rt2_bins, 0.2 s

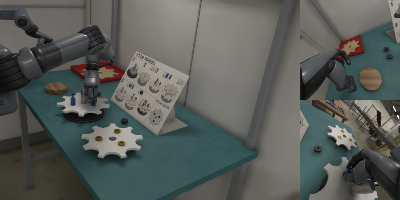R 493 -68 953, -1 -1 -100, -66 -75 1, 16, tips 18 30 124, 25 61 124, 6 63 124, -14 43 56. L 465 341 1068, 4 -13 -99, -97 -25 -1, 21, tips 17 -20 108, 26 -72 109, 6 -44 74, -13 -40 66. Base. Camera -216 -1130 1539, 65 64 -41, 72 -68 9

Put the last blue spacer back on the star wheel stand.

0 128 128 129 128 128 128 204 128 126 128 128 130 128 128 129 128 128 128 128 128 128 128 128 128 128 199 128 128 128 128 128 128 128 128 128 128 128 128 128 128 128
